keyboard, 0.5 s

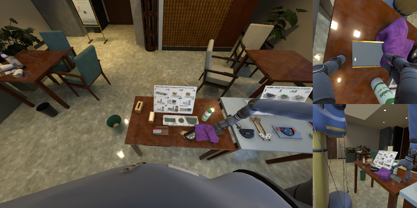R 605 935 412, -32 94 -7, -92 -33 -20, 111, tips 0 -68 176, 15 65 178, -15 66 178. Base. Camera 1742, -1 80 60, 100 1 0

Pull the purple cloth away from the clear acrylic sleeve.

> a13 f3 s10 i1 q1 l5
